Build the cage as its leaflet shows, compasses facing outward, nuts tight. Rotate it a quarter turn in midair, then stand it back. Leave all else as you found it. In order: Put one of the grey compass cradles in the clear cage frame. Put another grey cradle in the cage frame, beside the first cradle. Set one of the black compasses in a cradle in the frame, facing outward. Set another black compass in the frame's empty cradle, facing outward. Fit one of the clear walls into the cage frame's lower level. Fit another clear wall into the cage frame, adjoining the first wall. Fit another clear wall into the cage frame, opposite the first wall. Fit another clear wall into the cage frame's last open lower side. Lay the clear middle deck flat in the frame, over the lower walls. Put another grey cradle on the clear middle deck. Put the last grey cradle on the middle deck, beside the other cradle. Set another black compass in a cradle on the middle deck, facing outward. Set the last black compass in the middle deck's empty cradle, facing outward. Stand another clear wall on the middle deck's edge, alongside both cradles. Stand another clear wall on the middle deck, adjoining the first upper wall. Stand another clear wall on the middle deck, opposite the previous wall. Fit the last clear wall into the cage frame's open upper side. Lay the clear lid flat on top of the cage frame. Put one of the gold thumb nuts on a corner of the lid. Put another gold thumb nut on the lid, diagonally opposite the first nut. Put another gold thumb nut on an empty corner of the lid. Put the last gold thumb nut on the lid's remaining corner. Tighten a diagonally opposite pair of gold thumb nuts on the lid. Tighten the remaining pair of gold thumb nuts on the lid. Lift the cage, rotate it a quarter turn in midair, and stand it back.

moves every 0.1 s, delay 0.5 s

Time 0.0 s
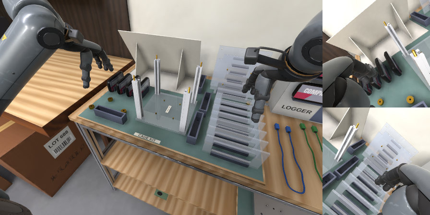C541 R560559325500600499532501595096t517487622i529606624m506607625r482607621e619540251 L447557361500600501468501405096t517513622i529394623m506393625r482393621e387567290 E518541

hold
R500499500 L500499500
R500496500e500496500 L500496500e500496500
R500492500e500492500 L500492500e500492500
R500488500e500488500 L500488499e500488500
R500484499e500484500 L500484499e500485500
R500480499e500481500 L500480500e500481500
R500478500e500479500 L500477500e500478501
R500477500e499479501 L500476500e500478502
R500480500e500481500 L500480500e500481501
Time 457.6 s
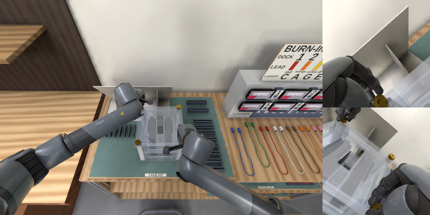C551 R521644319499600500502500600010t519536623i524557623m506567626r487557621e593610241 L473644370500600500493500400020t516473624i525436624m506437624r486437621e410598279 E499552

Rt497520492i500495498m500483493 L505500500t502480494i499510497m500503497
Lt502485496i499507498m500503498
R505501501 L505499500t503484496i499507498m500504498
Lt503482495i499509497m500505498
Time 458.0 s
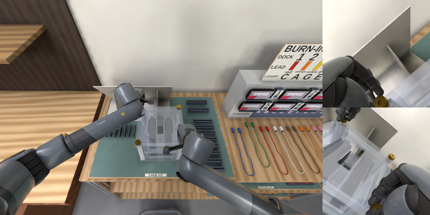C551 R521644319499600500502500600010t519536623i524557623m506567626r487557621e593610241 L473644371500600501494501400018t516474624i525437625m506442625r487443621e410598279 E499552

Lt503479494i499511497m500506498
Lt504476492i499513496m500507497
L504499500500509500500t505474491i499514495m500508497
L504500500499521500500
Rt496520492i500496499 L505500500499535500500
L505500499499547500500
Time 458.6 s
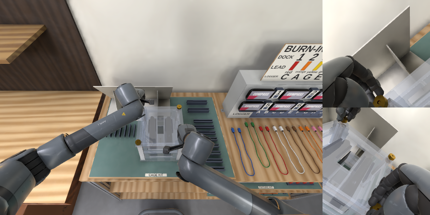C551 R521644319499600500503500600010t518536623i524557623m506567626r487557621e593610241 L473644371500600501494501400015t516471624i525438625m506441624r487445621e411599279 E499552

L505500499500550499500
L505500499500548499500t498476491i499516494m500506497
L505499499499547500500t495476491i499517494
L505499498499547500500
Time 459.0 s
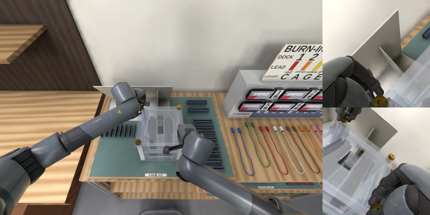C551 R521644319499600500503500600010t518536623i524557623m506567626r487557621e593610241 L473644371499600500473500404014t518471624i525438625m506442624r487445621e408596280 E499552

L506499498500548500500t491477491
L506498497499544500500
L506498495499538500500i498520492m500499500
L505498494499526500500
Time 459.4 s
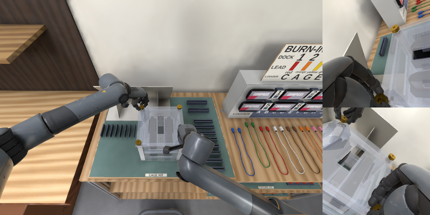C551 R521644319499600500503500600010t517535623i524556623m506567626r487557621e594610241 L473644371500600501416500445012t524469623i525436625m506444624r487445621e402583286 E499552

Rt497522491i500498499m500483492 L503499494499512501500t506479494i498521493m500502500r500502500
L502499495t507478493
hold
Rt497520492i500498499m500485494 Li498519493
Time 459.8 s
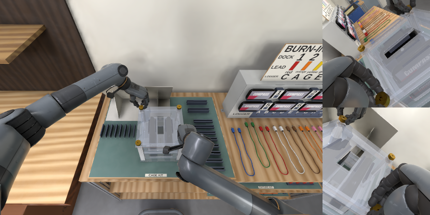C551 R521644319499600500503500600010t517534623i524556623m506566625r487557621e593610240 L474643371501600502400501507008t513467622i525436625m506449621r487445621e411578296 E499552

Rt498510497i500499500m500492497 Lt503489497i499509497m500501499
Rt499500500i500501500m500500501 Lt499500500i500499500m500499500r500499500
Rt500499500m500501500r500501500 Lt500501500r500498500
Rt499499500i500502500m500502500r500502500 Lt500501500i500498500m500498500r500497500
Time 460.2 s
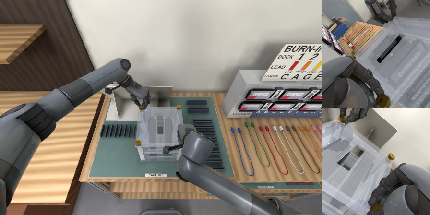C551 R521644319499600500503500600010t517535623i524556623m506566625r487557621e593610240 L474643371501600502403501523009t512468623i525437625m506448623r487447621e417577300 E499552

Rt499499499i500502500m500502499r500503500 Lt501501499i500498499m500497500r500497500
Rt499497499i500504500m500503499r500504500 Lt501502500i500497500m500495501r500496500
Rt499489500i501512501m500507500r499512500 Lt503507500i501493500m500489501r499488500
Rt498488500i501515501m500505500r499513500 L500501498t505510500i501492499m500482501r499484500
Ri501513501m500501500 Lt506509500i501495499m500481501
Rt500497500i500504500 Lt503502501i500498500m500490502
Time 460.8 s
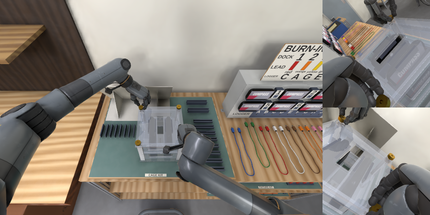C551 R521644319499600500503500600014t518532623i525558623m506568626r486558621e593610241 L474643371501600502403501524013t511471623i525436626m506448622r487445621e416577300 E499552

Rt500501500i500499500 Lt501498500m500498501
Lt500497500
hold
Lm500501500
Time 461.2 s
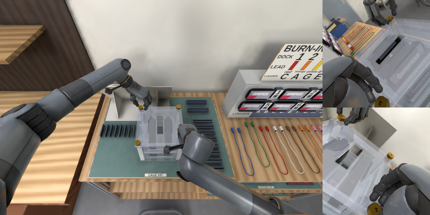C551 R521645319499600500503500600032t517523623i526569624m506574625r485569621e592610241 L474643370501600501403500524029t514478623i526429625m506436623r486434621e416577300 E499552

hold
hold
hold
hold
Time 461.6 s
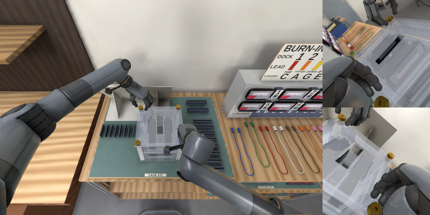C551 R521645319499600500502500600036t516521623i526573624m506573625r485573621e593610241 L474643370501600501403500524036t517480623i526427625m506427624r485427621e416577300 E499552

hold
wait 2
L499500500
L498500500
L498500500
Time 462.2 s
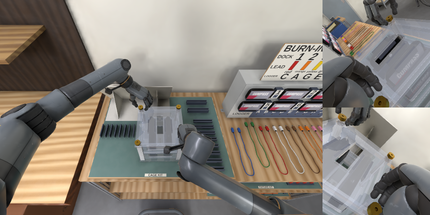C551 R521645319499600500502500600035t516521623i526573624m506573625r485573621e593610241 L474643370500600501403500524035t517479623i526427625m506427624r485427621e416577300 E499552

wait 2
R501490500499501501500 L499489499499499500500
R503481501498502502500t500499501i500501501m500501500r500501500 L498479499497497500500m500499500r500499500
R509483505493505504500e500500509 L495479499493492500500
R515490510487508507500t500498500i500502500m500502499r500502500 L491484498489487501500t500501500i500499500m500498500r500499500
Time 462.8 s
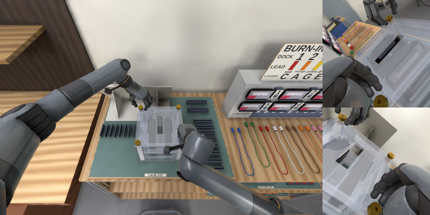C551 R521645319499600500502500600035t516521623i526573624m506573625r485573621e593610241 L473643370500600501403500524035t517479623i526427625m506427624r485427621e416577300 E499552

R520497514483511509500r500502500 L489489497485482501500m500499500r500499500
R524501516480513511500 L487491497482479501500t500502500i500498500m500499500r500498500
R525504516479514512500t501497500i500502500m500502500r500502500 L485493496481478501500m500499500
R524505516479515513500i500503500m500503500r500503500 L485494496481477501500t500502500i500498500m500498500r500498500
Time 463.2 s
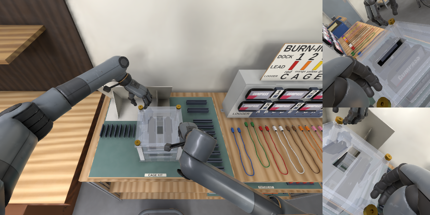C551 R522641319498600499504501600036t516521623i526573625m506573625r485573621e592610241 L473639370500600499402501522035t517479623i526427625m506427624r485427621e414575300 E499552

R521508515480516513500t500497500i500503500m500503500 L485494495481477501500e490495496
R518512515480516514500t500498500r500502500 L484494494480477501500t500502500i500498500m500498500r500498500
R514516514482516514500t500497500i500502500m500502500r500502500 L484494495481478500500r500499500
R510518513483517514500i500502500m500502500r500502500 L484495495481478500500t500502500i500498500m500498500r500498500
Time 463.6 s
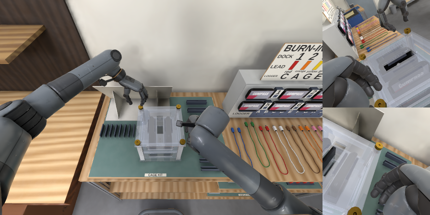C551 R530638324483596476517527595039t516519623i526575625m506575624r485575621e590611245 L468633368502598478400501496038t517480623i526426625m506426624r485426621e411573300 E499552

R506521512484518514500t500497500i500503500m500503500r500503500 L485496494480478501500m500499500r500499500
R502523511484519514500 L487498493480478501500t500502500i500498500m500499500r500498500
R499526510485519515500t500497500i500502500m500502500r500502500 L488502493480478501500m500499500
R496528510486520515500i500502500m500502500r500502500 L489505494480477501500t500502500i500498500m500498500r500498500
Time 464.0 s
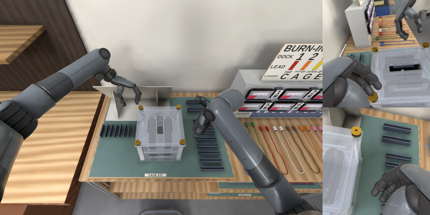C551 R538642330456578456528559576045t517516623i526578625m506578624r485578621e585613251 L462630365513587453407494463042t517482623i526424625m506424625r485423621e407572298 E499552

R494530510487521515500t500498500i500503500m500503500r500502500 L493509493480478501500e489500490
R492530509488521514500t500498500r500502500 L494512493480479501500t500502500m500498500r500498500e491501492
R491530508488520514500t500498500i500502500m500502500r500502500 L496516493479479500500i500499500r500499500e494504492
R491528507488519514500t500498500i500502500m500502500r500502500e492500505 L498520492478479500500t500502500i500498500m500498500r500498500
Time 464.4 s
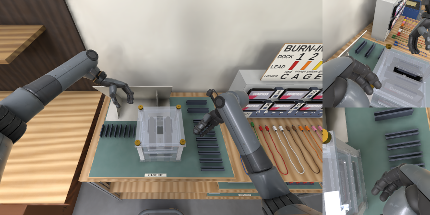C551 R540650336429553455530582549051t517513623i527581625m506581624r484581621e578615255 L456628362531571437424478438045t517484623i526422625m506422625r485422621e402572294 E499552

R492525506490517512500t500498500r500502500e496499504 L501524492479479501500m500499500r500499500
R494521505492514509500e498500503 L503527491479479501500t500502500i500498500m500498500r500498500
R496514504494510506500i500501500r500501500e501500503 L505528491478479500500m500499500
R498509503496507504500e502499502 L506530491478480500500t500502500i500498500m500498500r500498500
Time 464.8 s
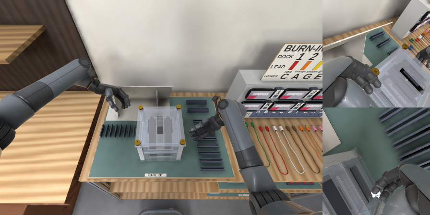C551 R537661341408526472520595523057t517510623i527583625m506584624r484583621e571616257 L453630359553551432448456427049t517486623i527420625m506420625r484420621e397572290 E499552

R499505501498504502500e501500501 L506531491479480500500
R499502500 L507531491479480500500t500502500i500498500m500498500r500498500
L506532490478480500500i500499500r500499500
L507531490478480500500t500502500i500499500m500498500r500498500
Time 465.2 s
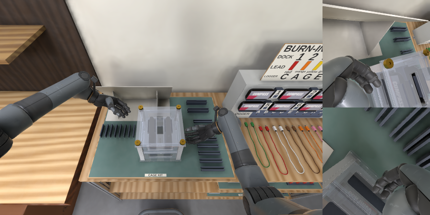C551 R533672345400505494504600504060t517508623i527585625m506585624r484585621e568616260 L454640356574529439471432432053t517488623i527418625m506418625r484418621e395576286 E499552

L507530490479480500500i500499500m500499500r500499500
L507527491480481500500t500502500m500499500r500499500
L506524492483484500500i500499500
L505520493486487500500i500499500m500499500r500499500
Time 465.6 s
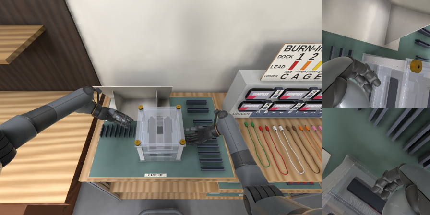C551 R532674346400500500500600500061t517508623i527586625m506585624r484586621e569616260 L457653353590511458489413453057t516490623i527416625m506416625r484416621e396581283 E499552

L504514495489490501500
L503510496492493501500
L501505498
L500502499499499500500
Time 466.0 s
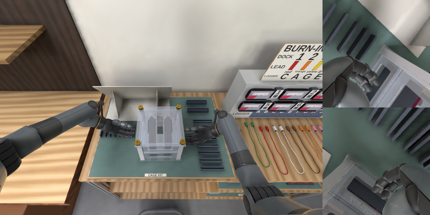C551 R532674346400501500501600500061t517508623i527586625m506585624r484586621e569616260 L460666350599501484498402481060t516491623i527415625m506415625r484415621e397586281 E499552

L500500500
hold
R499500500 L502499500
R490499500 L510500500e502498504
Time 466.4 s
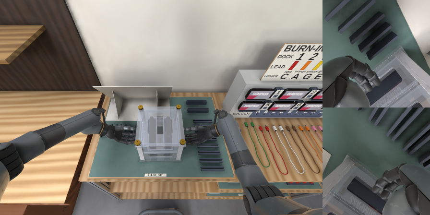C551 R532674346400501500501600500061t517508623i527586625m506585624r484586621e569616260 L462672348600500500500400498061t516492623i527415625m506414624r484414621e398589279 E499552

R481498501i500499500r500499500e498501498 L519500500t500498500r500501500
R477499501e502500499 L524500501t500499500i500501500m500501500
R478499501t500503500i500497500m500497500r500497500e503500500 L523500501t500497500i500502500m500503500r500503500
R483499501t500504500i500498500m500499500r500497500 L518500500t500497500i500501500m500501500r500503500
